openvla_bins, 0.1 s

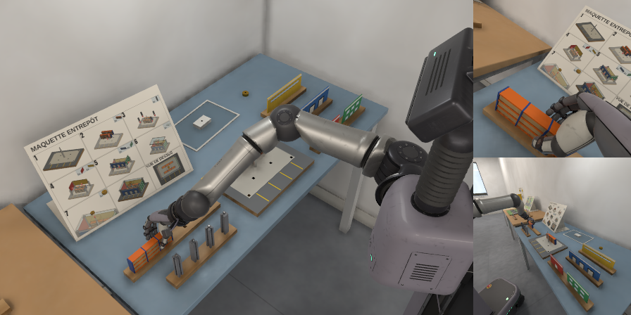R -217 223 1230, -21 86 47, -76 -44 48, 36, tips 12 15 105, 18 63 105, 3 63 105, -11 64 102. Base. Camera 1809, -1 -72 -69

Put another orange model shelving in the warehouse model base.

128 128 128 128 128 128 89 128 134 128 128 124 128 128 125 129 128 124 128 128 128 128
